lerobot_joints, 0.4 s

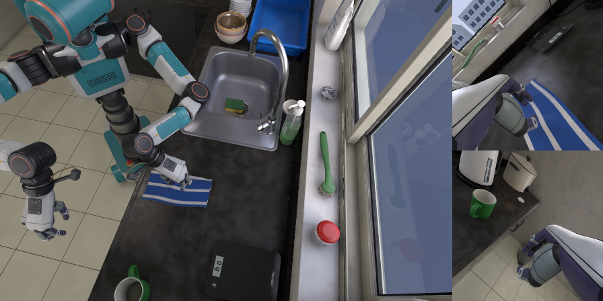R joints 121 53 -104 102 67 -89 86, 609 -289 963, 0 0 -100, 79 -62 0, 28, tips 15 26 122, 24 69 123, 6 70 123, -8 31 78, -18 32 71. L joints 78 16 -64 91 29 -115 93, 623 51 854, 1 0 -100, -76 -66 0, 28, tips 15 -26 122, 24 -69 123, 6 -69 123, -8 -31 78, -18 -33 70. Torso joints 267. Camera 1000 -19 1721, -40 29 -87, 54 84 3
{"right_j1.pos": 120.9, "right_j2.pos": 52.6, "right_j3.pos": -104.0, "right_j4.pos": 102.4, "right_j5.pos": 66.5, "right_j6.pos": -88.6, "right_j7.pos": 86.4, "right_grip.pos": 30, "right_thumb_x.pos": 14.9, "right_thumb_y.pos": 26.1, "right_thumb_z.pos": 122.1, "right_index_x.pos": 24.1, "right_index_y.pos": 68.6, "right_index_z.pos": 122.9, "right_middle_x.pos": 6.1, "right_middle_y.pos": 69.5, "right_middle_z.pos": 122.9, "right_ring_x.pos": -8.3, "right_ring_y.pos": 31.0, "right_ring_z.pos": 77.9, "right_little_x.pos": -18.5, "right_little_y.pos": 32.3, "right_little_z.pos": 70.6, "left_j1.pos": 78.1, "left_j2.pos": 15.7, "left_j3.pos": -64.5, "left_j4.pos": 90.5, "left_j5.pos": 29.4, "left_j6.pos": -115.0, "left_j7.pos": 92.7, "left_grip.pos": 30, "left_thumb_x.pos": 15.2, "left_thumb_y.pos": -26.1, "left_thumb_z.pos": 121.7, "left_index_x.pos": 23.8, "left_index_y.pos": -69.2, "left_index_z.pos": 122.8, "left_middle_x.pos": 6.2, "left_middle_y.pos": -69.4, "left_middle_z.pos": 122.9, "left_ring_x.pos": -8.3, "left_ring_y.pos": -31.5, "left_ring_z.pos": 78.1, "left_little_x.pos": -18.4, "left_little_y.pos": -32.6, "left_little_z.pos": 70.2, "t1.pos": 267.3}

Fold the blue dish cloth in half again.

{"right_j1.pos": 120.9, "right_j2.pos": 52.6, "right_j3.pos": -104.0, "right_j4.pos": 102.4, "right_j5.pos": 66.6, "right_j6.pos": -88.7, "right_j7.pos": 86.4, "right_grip.pos": 30, "right_thumb_x.pos": 15.1, "right_thumb_y.pos": 25.4, "right_thumb_z.pos": 121.6, "right_index_x.pos": 24.1, "right_index_y.pos": 68.6, "right_index_z.pos": 122.9, "right_middle_x.pos": 6.0, "right_middle_y.pos": 70.0, "right_middle_z.pos": 123.0, "right_ring_x.pos": -8.3, "right_ring_y.pos": 30.9, "right_ring_z.pos": 77.5, "right_little_x.pos": -18.2, "right_little_y.pos": 32.6, "right_little_z.pos": 71.2, "left_j1.pos": 81.0, "left_j2.pos": 14.9, "left_j3.pos": -70.9, "left_j4.pos": 86.6, "left_j5.pos": 34.4, "left_j6.pos": -115.3, "left_j7.pos": 102.5, "left_grip.pos": 31, "left_thumb_x.pos": 14.5, "left_thumb_y.pos": -25.2, "left_thumb_z.pos": 121.6, "left_index_x.pos": 23.6, "left_index_y.pos": -69.9, "left_index_z.pos": 123.1, "left_middle_x.pos": 6.2, "left_middle_y.pos": -69.6, "left_middle_z.pos": 122.8, "left_ring_x.pos": -8.2, "left_ring_y.pos": -30.8, "left_ring_z.pos": 77.6, "left_little_x.pos": -18.3, "left_little_y.pos": -32.7, "left_little_z.pos": 70.5, "t1.pos": 266.9}
